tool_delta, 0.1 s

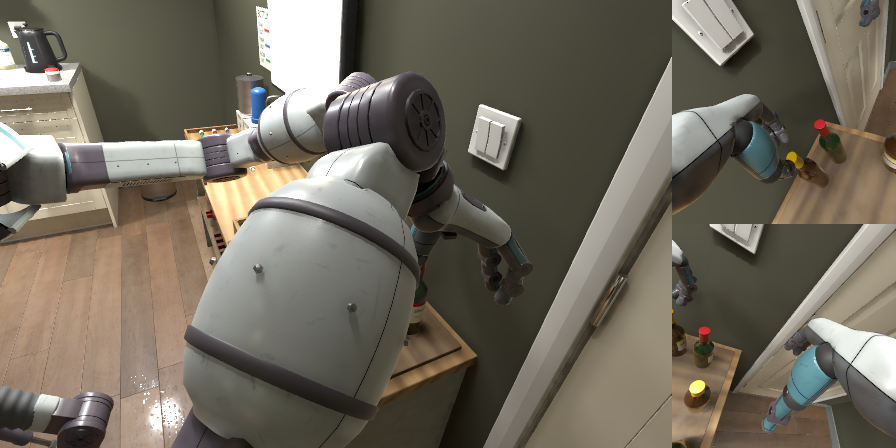R 157 328 363, 0 100 0, 99 0 17, 119, tips 21 -13 152, 30 130 154, 6 130 155. L 160 395 655, 5 100 -1, -98 5 18, 34, tips 21 -30 153, 30 -85 154, 6 -85 154. Base. Camera 1397, 2 54 84, 100 -4 0

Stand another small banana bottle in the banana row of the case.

R500500500 L500500519500500500501t500500500m500500500 B500500500
